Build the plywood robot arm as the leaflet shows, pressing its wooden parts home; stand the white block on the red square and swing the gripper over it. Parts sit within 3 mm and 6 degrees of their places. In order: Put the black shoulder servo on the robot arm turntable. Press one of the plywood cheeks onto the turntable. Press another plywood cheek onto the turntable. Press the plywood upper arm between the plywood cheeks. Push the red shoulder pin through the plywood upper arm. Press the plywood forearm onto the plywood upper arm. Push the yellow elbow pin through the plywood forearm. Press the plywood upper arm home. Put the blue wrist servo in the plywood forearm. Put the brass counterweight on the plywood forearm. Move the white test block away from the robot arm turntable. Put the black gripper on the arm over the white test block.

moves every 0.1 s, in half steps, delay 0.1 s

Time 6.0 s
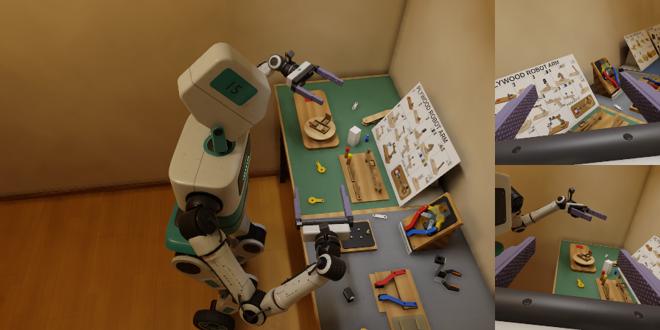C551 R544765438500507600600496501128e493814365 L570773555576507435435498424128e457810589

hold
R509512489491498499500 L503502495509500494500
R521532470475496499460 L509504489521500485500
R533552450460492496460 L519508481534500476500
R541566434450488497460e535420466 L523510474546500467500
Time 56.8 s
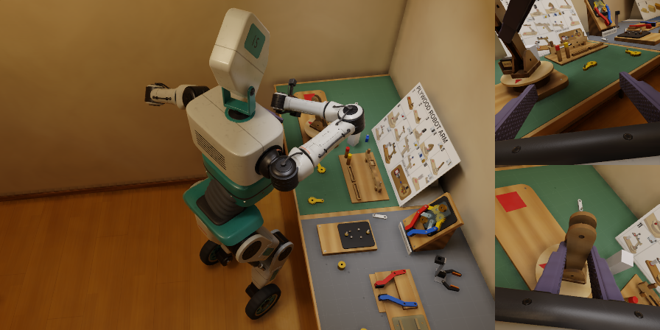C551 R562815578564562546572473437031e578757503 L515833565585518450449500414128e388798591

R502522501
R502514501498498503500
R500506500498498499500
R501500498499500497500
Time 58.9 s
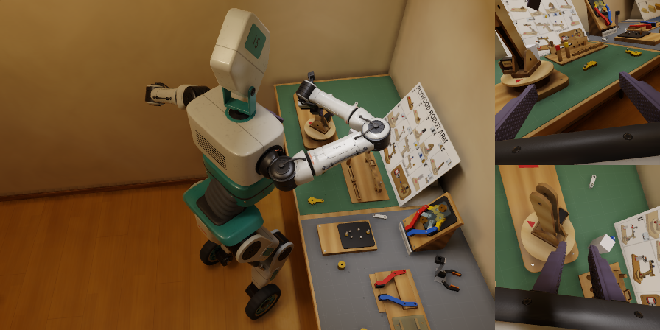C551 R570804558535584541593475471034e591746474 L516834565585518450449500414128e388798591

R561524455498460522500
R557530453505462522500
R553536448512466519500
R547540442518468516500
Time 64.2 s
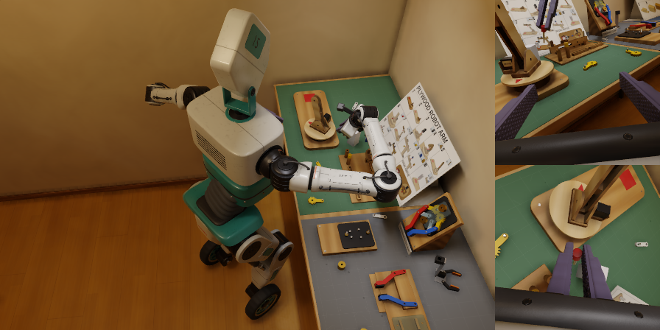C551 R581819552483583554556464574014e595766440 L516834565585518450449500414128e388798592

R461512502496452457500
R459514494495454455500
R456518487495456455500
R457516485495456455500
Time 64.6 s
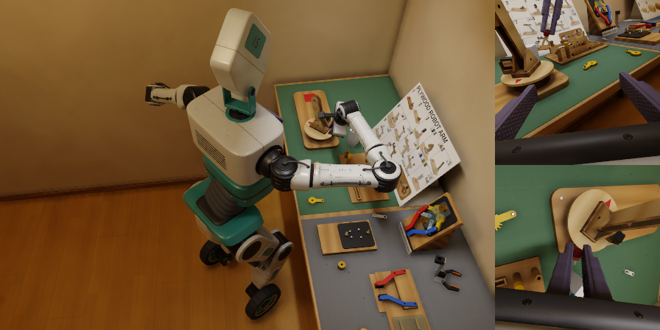C551 R572822552494588547511454588014e596764447 L516834565585518450449500414128e388798591

R458518484495456452500
R459520486493458451500
R458520493494462449500e498480564
R458522500495464447500
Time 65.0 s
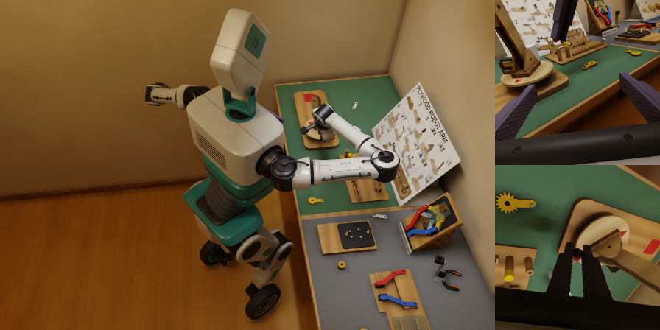C551 R563826549513589544466462586014e596761455 L516834565585518450449500414128e388798591

R457522509498464447500
R457524516499466445500
R461522525500470446500
R473518533502478454500
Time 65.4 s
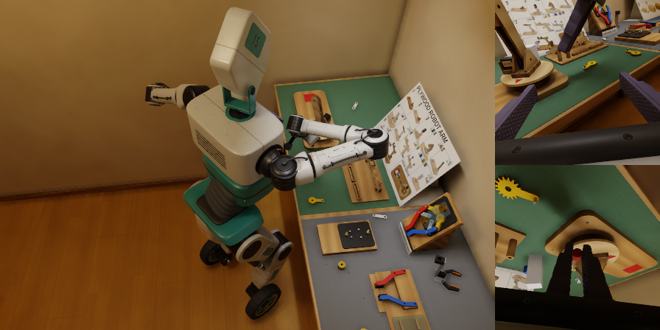C551 R553831552536579550432485572014e592759477 L516834565585518450449500414128e388798591

R490512536502484466500
R505506529502490482500
R514502523
R512500515
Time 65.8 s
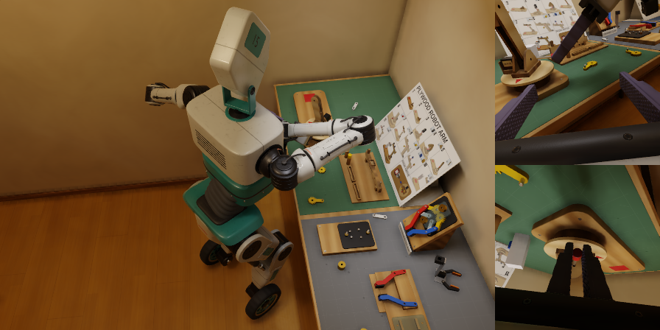C551 R552834558546569555424500564014e585761493 L516834565585518450449500414128e388798591

R506500509
hold
hold
hold
R502500504
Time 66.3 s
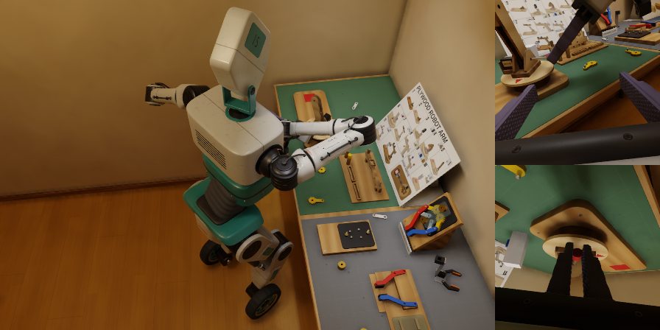C551 R553834560546569555424499564014e585760492 L516834565585518450449500414128e388798591

R506502509
R507502507
R504500505
R506500506
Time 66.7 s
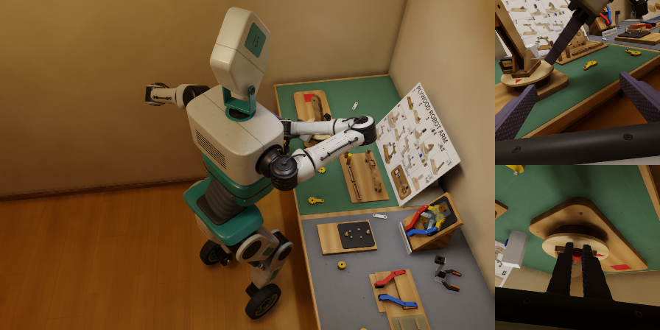C551 R554834561546570555424500564014e586760492 L516834565585518450449500414128e388798591

R506500509
R506500506
hold
hold
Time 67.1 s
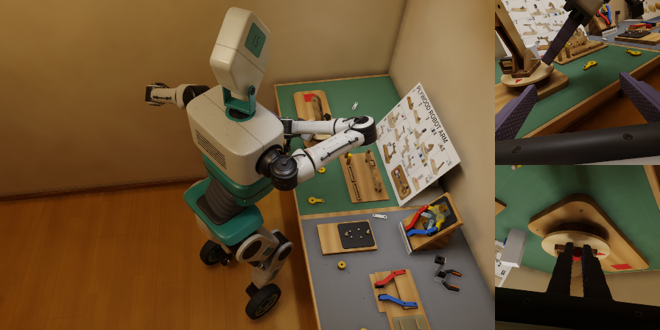C551 R555834563546570555424499565014e586760492 L516834565585518450449500414128e388798591

hold
R506500509
R514500516
R516500519
R516500519
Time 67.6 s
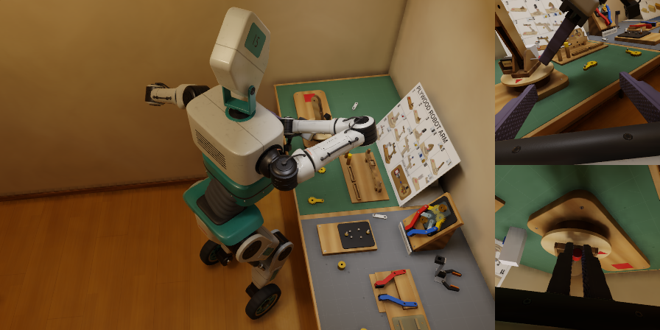C551 R557834565546570555424500565014e586760492 L516834565585518450449500414128e388798591

R516500519
R516498517
R510498511
R505500508
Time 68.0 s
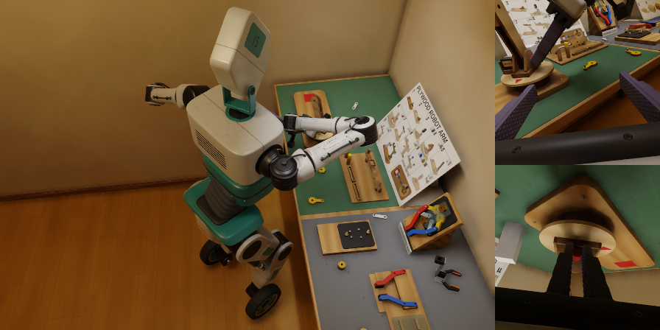C551 R561834569546570555424500565014e586759491 L516834565585518450449500414128e388798591

R505500508501500498500
hold
hold
R505500508501500498516
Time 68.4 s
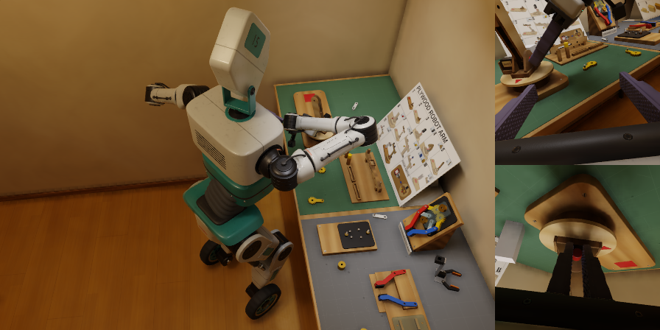C551 R561834569546570555424500564014e586759491 L516833565585518450449500414128e388798591

hold
hold
hold
hold
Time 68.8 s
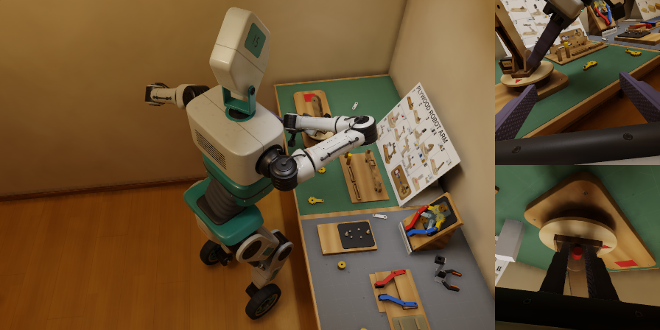C551 R561834570546570555423500564030e586759491 L516834565585518450449500414128e388798591

R503500502
R499494497 L509492512500498500500
R493484489 L521478534500496500500
R486470473501504506500 L531464559502492501500
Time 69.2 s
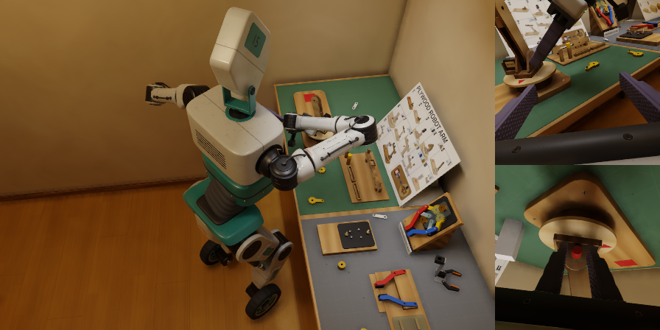C551 R561833569547569555424500564030e586759491 L517832567585518450450500414128e388798592

R484456457504512512500 L538454580501490503500
R502460452506526520500 L539448592500490500500
R531476458509538531500 L535446599500488500500
R550490465511546540500 L529446601500488500500
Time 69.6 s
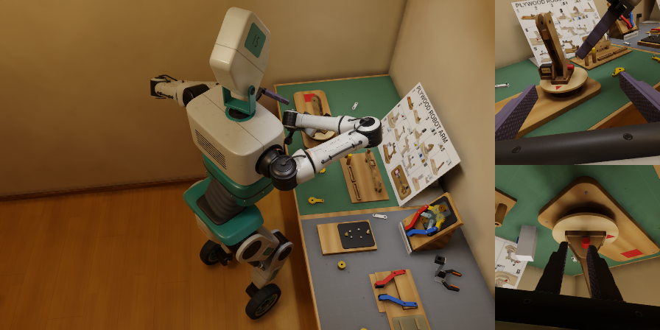C551 R560825560545573551434489574030e588755486 L525822586588518456456500410128e393795599

R556500466511550540500 L522448601500488500500
R558502468512550538500 L514450603500488500500
R560500467512550538500 L509450607501490498500
R562498465510550537500 L503450605501490498500
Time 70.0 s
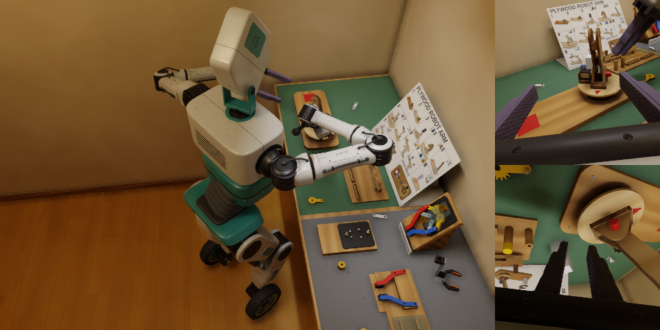C551 R572824553539582542473467590030e594759470 L529810609591519464463500407128e397790605

R563498463509552534500 L499452605499488497500
R562498461509552534500 L493456595499490497500
R565498460509552534500 L492464577501492498500
R564498457509552534500 L493476557500494500500
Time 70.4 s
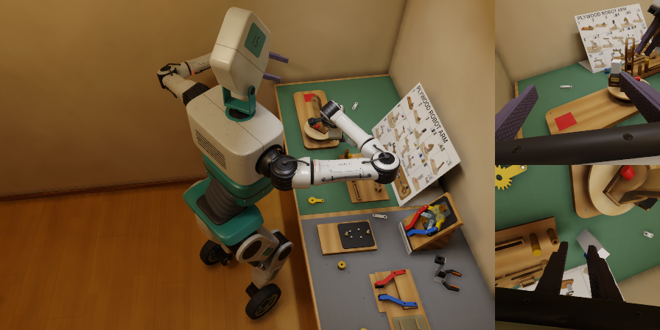C551 R587824544531589534520459589030e596762454 L528800630594518470470500405128e402789608

R562498454509554534500 L494486536500496500500
R558500449509554534500e491502438 L497492520e501498503
R555502445509552534500e489500439 Le499498502
R553502441508552533500
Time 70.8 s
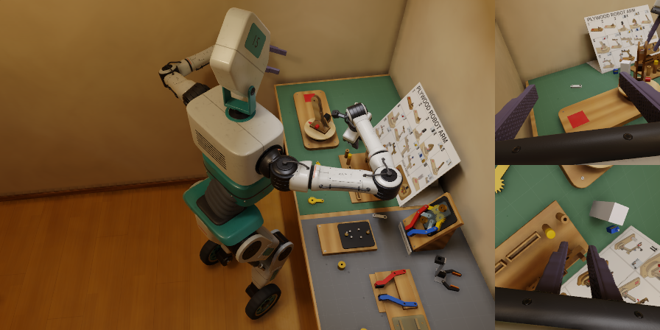C551 R600824534519593530564465568030e595763440 L527797637594518472472500404128e404788610

R546504437507552535500 L500498500
R541510434508552536500
R537516429508552536500 L500500500
R530520436506546532500
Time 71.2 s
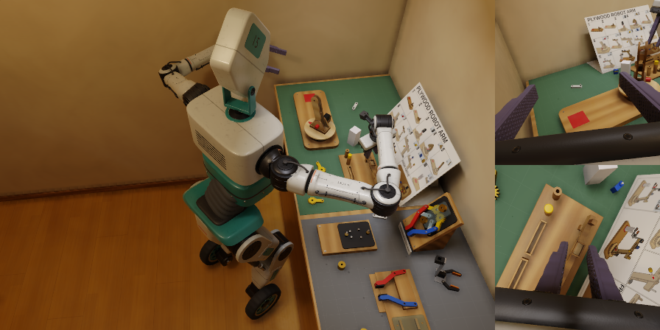C551 R610825519506595531593483534030e591765427 L527797637594518472472500404128e404788610

R521528454506538525500
R514530473504526517500
R506526490502512508500
R501518498499504502500
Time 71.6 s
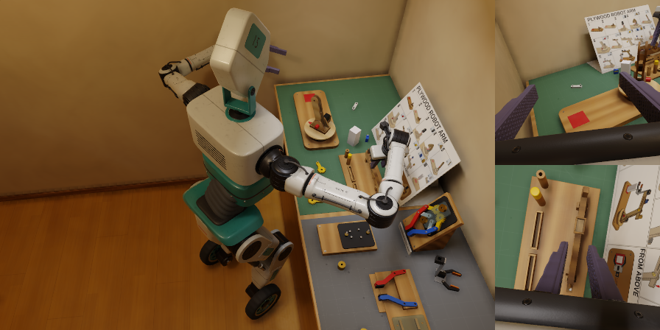C551 R614831510497594535600499509030e587767418 L527797637594518472472500404128e404788610

hold
R499502502500500500500
hold
hold
R500520507
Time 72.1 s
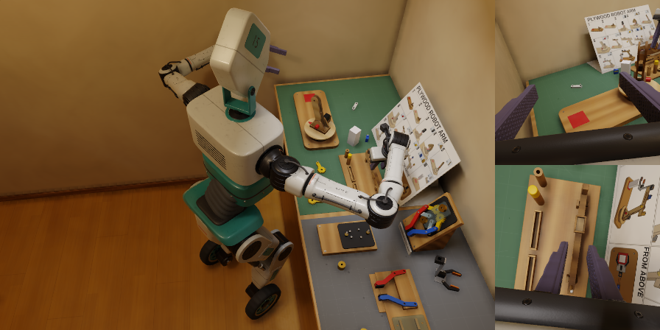C551 R614833511497594534600500508030e587768418 L527797637594518472472500404128e404788610

R500540512
R499548513
R499542513
R498532511
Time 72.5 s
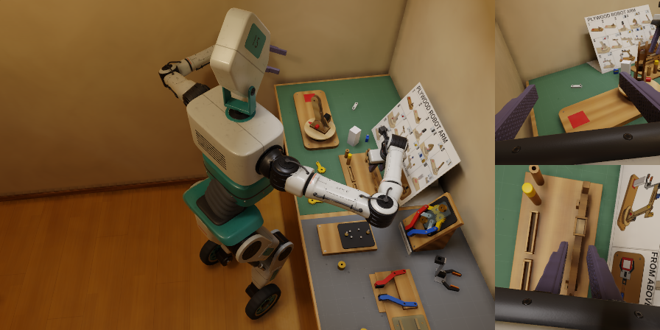C551 R614840513497594534600500508030e588770420 L527797637594518472472500404128e404788610

R499520509
hold
R500502500
R500500500500500500470
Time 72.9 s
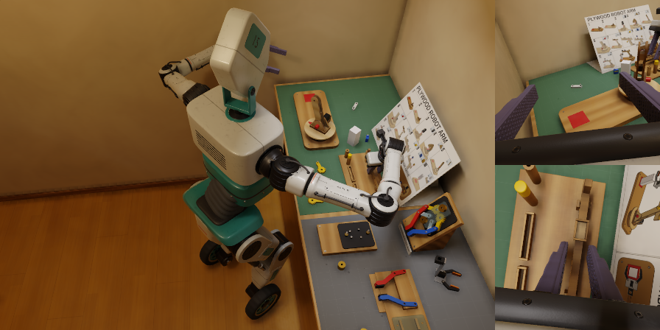C551 R614845515497594534600500508030e589772422 L527797637594518472472500404128e404788610

hold
hold
hold
hold
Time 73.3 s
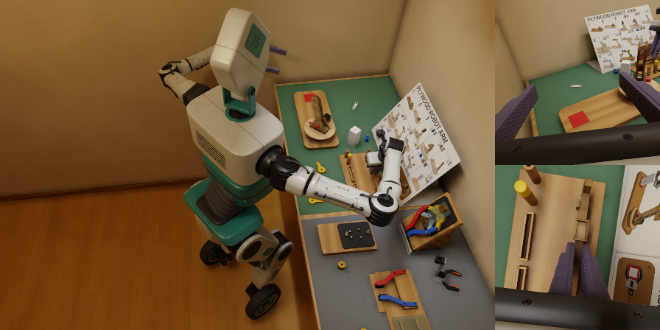C551 R614845515497594534600500508011e589772422 L527797637594518472472500404128e404788610

hold
R500498500
R500488500
R500478500
R501466498
R501458498
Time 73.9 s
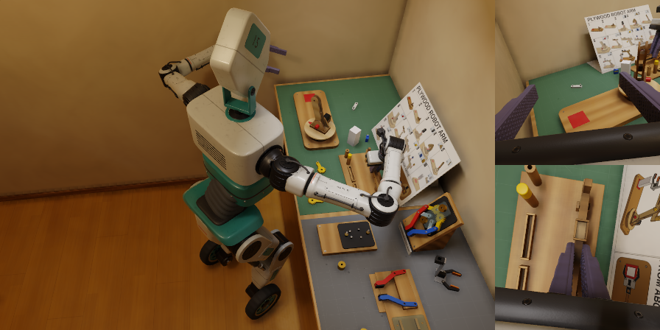C551 R614842515497594534600500508011e589771422 L527797637594518472472500404128e404788610

R500464500
R499478502
R499490502
hold
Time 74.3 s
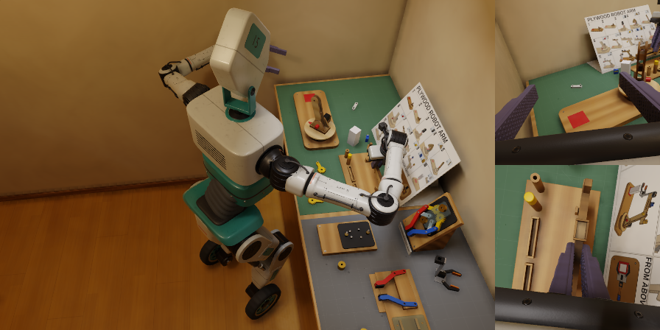C551 R614835515497594534600500508011e589769421 L527797637594518472472500404128e404788610

hold
hold
R494474510500498500500e505486508
R487446525499492497500
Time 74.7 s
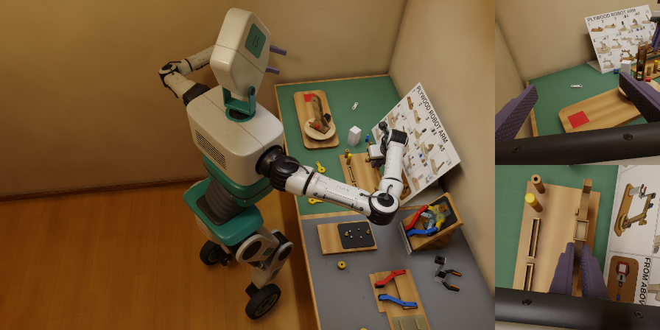C551 R614834515497594534600500508011e589769421 L527797637594518472472500404128e404788610

R472426549499486494500
R460420572497480493500
R456422586499476494500
R455428592500474496500
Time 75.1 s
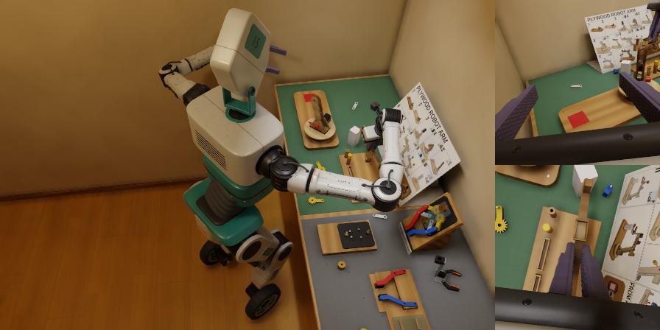C551 R607818527497594533598496521011e592764430 L527797637594518472472500404128e404788610

R454432596499474497500
R452434600499476497500e507462603
R448440599500476500500e497458607
R444444597500474500500
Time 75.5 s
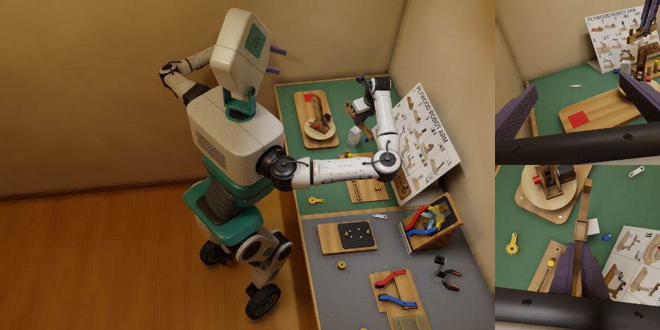C551 R596803549492595531592495539011e596757452 L527797637594518472472500404128e404788610

R435448594500474500500
R425454590501474503500
R415460584501474503500
R406466576500474504500
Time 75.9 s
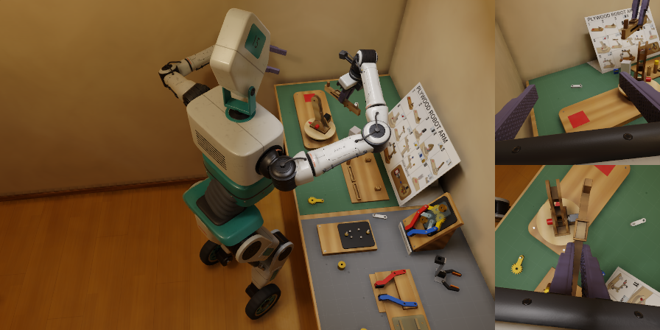C551 R581792569484595527582497557011e591750476 L527797637594518472472500404128e404788610

R397474568498472503500
R395484560497472505500
R413500545498478503500
R437516529500486504500
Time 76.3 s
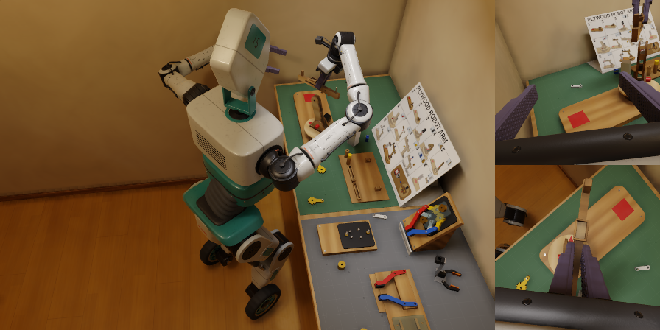C551 R558787583476595521568501573011e580746496 L527797637594518472472500404128e404788610

R467524515501492503500
R490526505
R500520500
R501510498
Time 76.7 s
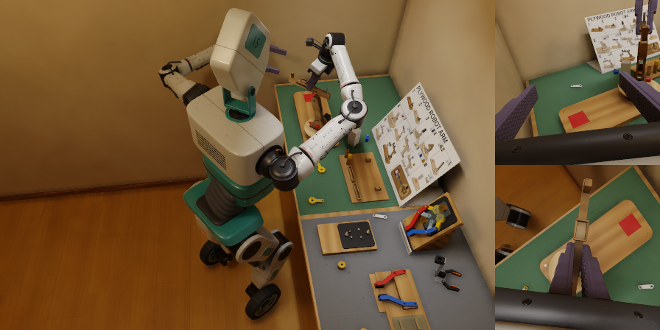C551 R552792586474595519564502577011e577748501 L527797637594518472472500404128e404788610

R501504498
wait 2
R500500500
hold
R500502500502502501500
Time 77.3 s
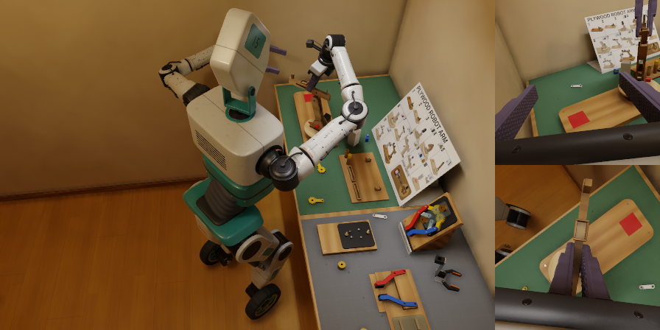C551 R552793586474595519564502577011e578749501 L527797637594518472472500404128e404788610

R498504499
R499506497
R498506499502500501500
R500506500
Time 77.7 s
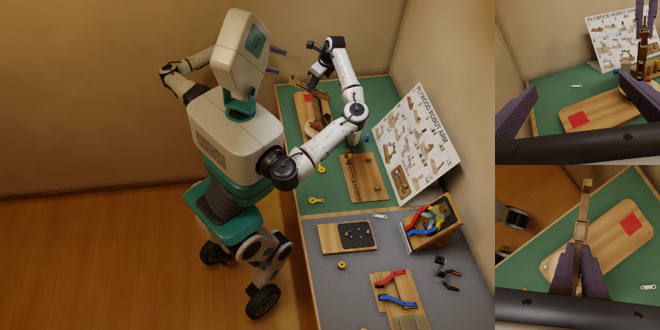C551 R552794586474594521565501576011e579750500 L527797637594518472472500404128e404788610

R502506501
R500506500
R500506500
hold
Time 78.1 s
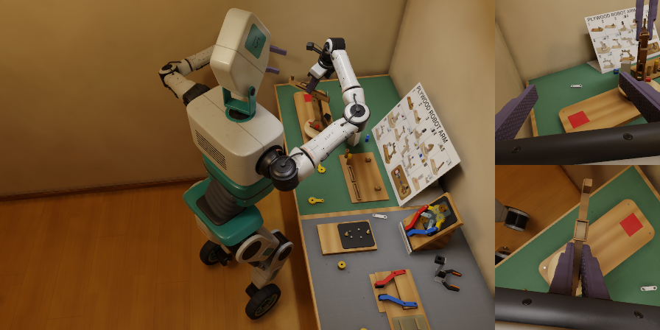C551 R552795586474594521565501576011e579751500 L527797637594518472472500404128e404788610

R500502500
hold
hold
R500512500
R500524500
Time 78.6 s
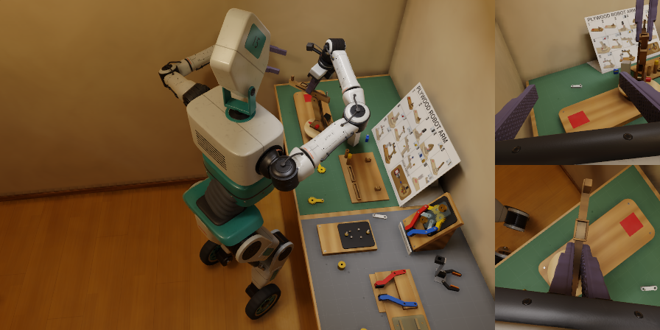C551 R552796586474594521565501576011e579751500 L527797637594518472472500404128e404788610

R501528498
R501526498
R500518500
R500516500
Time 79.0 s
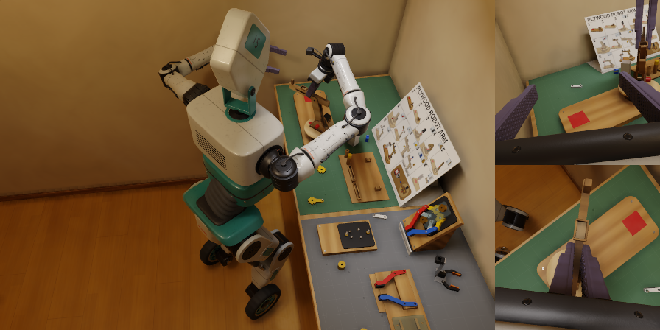C551 R552801586473594522565501576011e581754499 L527797637594518472472500404128e404788610

R500516500500500500500
R499520502
R499524502501500503500
R499528502
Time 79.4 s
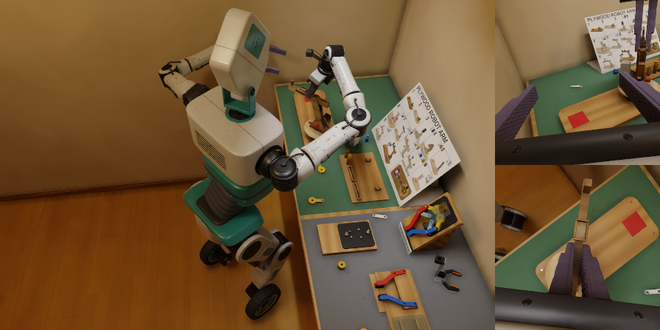C551 R552802586473594522565500576011e581755499 L527797637594518472472500404128e404788610

R499528502
R499526502
R500520500
R501510498497500498500
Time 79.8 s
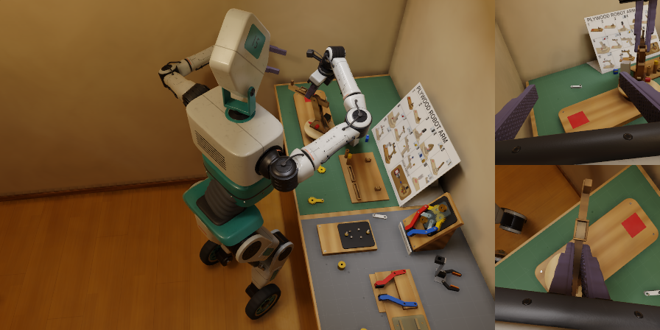C551 R552803586472593524565500576011e581756498 L527797637594518472472500404128e404788610

R501504498495500497500
R501498498
R501496498
hold
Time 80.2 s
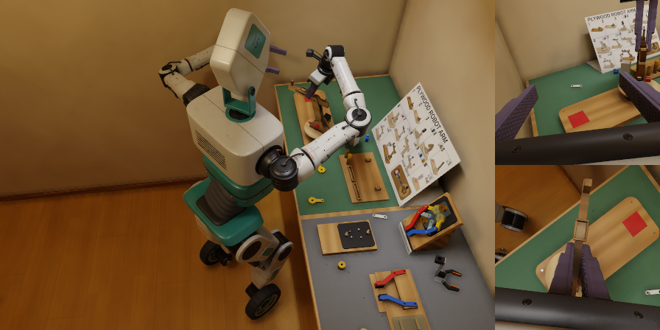C551 R552803586473594522565501576011e581755498 L527797637594518472472500404128e404788610

hold
R501482498
R501468498
R501452498
R497452501
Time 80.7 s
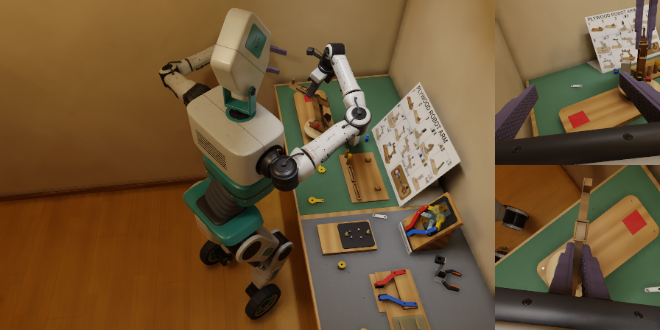C551 R552799586473594522565501576011e580754499 L527797637594518472472500404128e404788610

R500478500
R500490500
R500494500
hold
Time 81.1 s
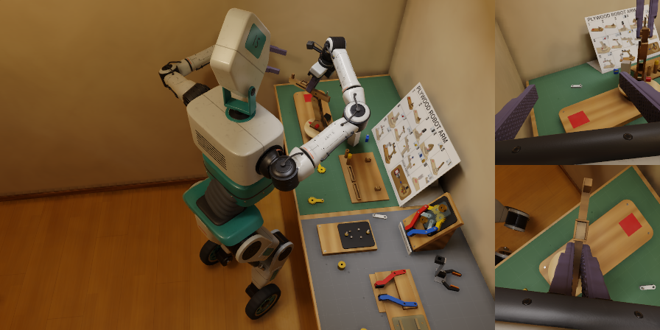C551 R552794586474594521565501576011e579750499 L527797637594518472472500404128e404788610

hold
hold
R499504502
R499506502497498501500
R499506502
